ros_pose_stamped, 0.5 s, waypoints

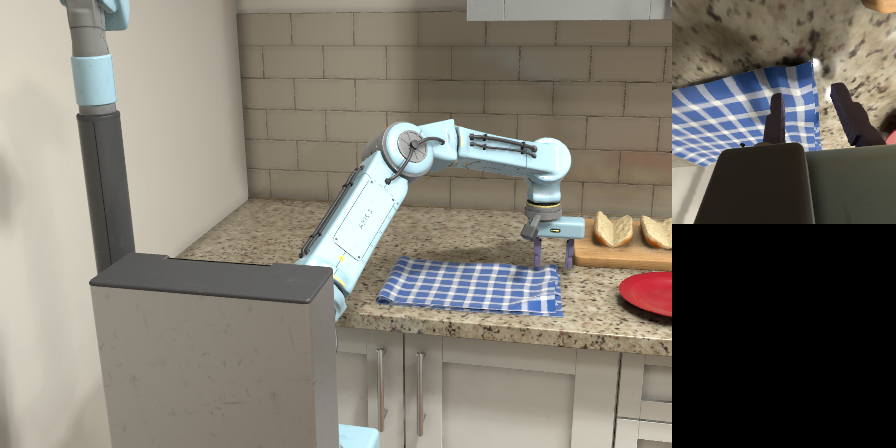R 604 -334 943, -1 0 -100, 0 -100 0, 46. Base. Camera -974 -385 1541, 91 27 -32, 27 -96 -3
pose: {position: {x: 0.6037, y: -0.3337, z: 0.9429}, orientation: {x: 1.000, y: 0.002, z: -0.005, w: 0.001}}
gripper: {position: 0.0462}
base: {forward: 0.0000, left: 0.0000, turn_left: 0.000}

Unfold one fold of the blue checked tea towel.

pose: {position: {x: 0.6038, y: -0.3338, z: 0.9558}, orientation: {x: 1.000, y: 0.002, z: -0.005, w: 0.000}}
base: {forward: 0.0000, left: 0.0001, turn_left: 0.000}
